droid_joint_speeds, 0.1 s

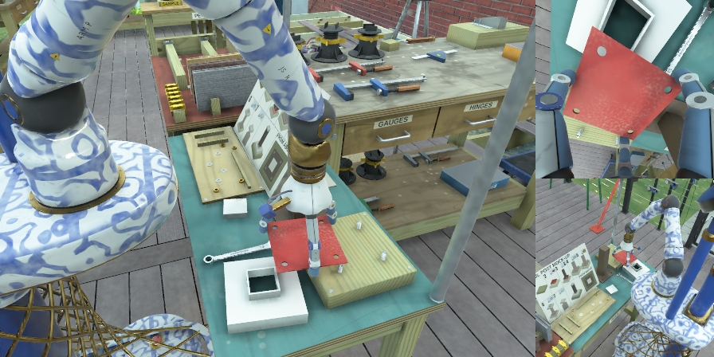R joints 48 44 33 116 -42 33 -68, 440 -146 853, -1 1 -100, 15 99 1, 142, tips 0 -80 146, 71 40 146, -71 40 146. Torso joints 578. Base. Camera 224 -611 1349, 25 78 -57, 95 -31 -2

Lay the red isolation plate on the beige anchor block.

[0.22, 0.23, 0.14, -0.32, -0.21, 0.16, -0.44, 0.08, 0.000, 0.000, 0.000, 0.000, 0.000, 0.000, 0.000, 0.000, 0.000, 0.007, 0.000, 0.000, 0.00]
